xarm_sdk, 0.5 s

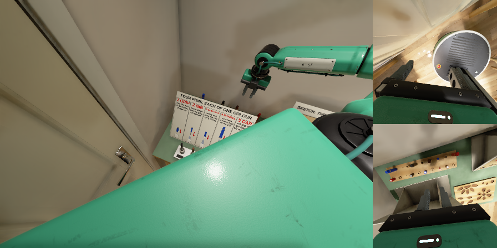R 433 -524 1094, 0 1 -100, -81 -59 0, 26. L 130 289 706, 0 0 -100, 0 -100 0, 110. Base. Head -26 60. Camera 111 -31 1677, 45 -22 -87, -43 -90 0
right.set_servo_cartesian([433.2, -524.4, 1094.1, -179.9, 0.5, -53.9])
right.set_gripper_position(202)
left.set_servo_cartesian([130.2, 288.7, 706.2, -180.0, -0.2, 0.0])
left.set_gripper_position(850)
base.move(0.0, 0.0, 0.0)
head.move(-25.8, 60.2)

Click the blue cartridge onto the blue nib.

right.set_servo_cartesian([443.8, -590.1, 994.6, -179.9, -0.1, -48.0])
left.set_servo_cartesian([130.4, 288.6, 706.1, -180.0, -0.1, 0.0])
base.move(-0.1, 0.0, 0.0)
